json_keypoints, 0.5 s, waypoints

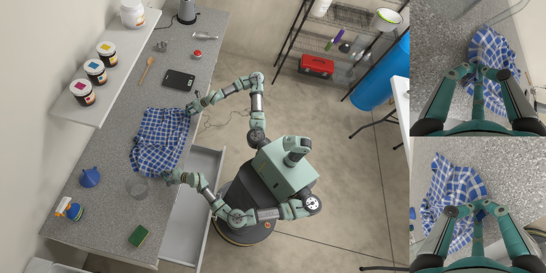R 212 -679 967, 50 -41 -76, -59 49 -65, 0, tips 0 -6 146, 7 0 147, -8 5 146. L 552 -357 963, 46 -69 -56, 30 -47 83, 0, tips 0 7 147, 9 -5 147, -6 -2 147. Camera 765 154 2348, -34 -38 -86, -84 53 10
{"right": {"points": [152.4, -629.1, 1058.3, 217.8, -683.6, 973.1, 206.0, -673.8, 960.2], "thumb": [0.0, -6.4, 146.5], "index": [6.8, 0.1, 146.5], "middle": [-8.2, 5.4, 146.2]}, "left": {"points": [496.9, -274.2, 1030.4, 554.8, -361.6, 971.2, 548.7, -352.2, 954.7], "thumb": [0.0, 6.7, 147.1], "index": [8.8, -4.7, 147.3], "middle": [-6.2, -1.5, 147.2]}}

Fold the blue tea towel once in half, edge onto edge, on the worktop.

{"right": {"points": [146.5, -629.9, 1086.9, 224.7, -696.4, 1018.0, 191.3, -668.4, 978.3], "thumb": [0.0, 21.6, 125.7], "index": [-27.5, -16.3, 114.5], "middle": [24.7, -14.6, 116.1]}, "left": {"points": [491.7, -271.5, 1060.7, 556.1, -371.1, 1024.2, 538.4, -343.2, 970.9], "thumb": [0.0, -22.8, 125.6], "index": [-28.0, 16.4, 114.1], "middle": [28.8, 16.5, 114.4]}}
